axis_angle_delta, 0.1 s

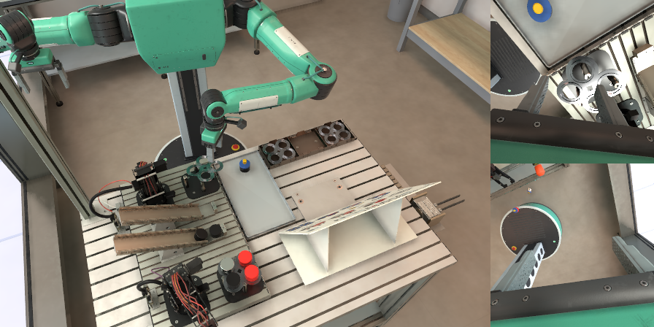R 295 -449 1169, -1 -1 -100, 0 -100 1, 110. L 496 44 950, 5 -7 -100, 86 -51 8, 66. Base. Camera 1331 -14 1926, -61 12 -78, 21 98 -1

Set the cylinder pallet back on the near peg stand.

right position: 0.0 0.0 0.0
left position: 0.6 -1.4 -0.2; rotation: -0.13 -0.09 0.99 9.1; gripper: 6.3
base: 0.0 0.0 0.0
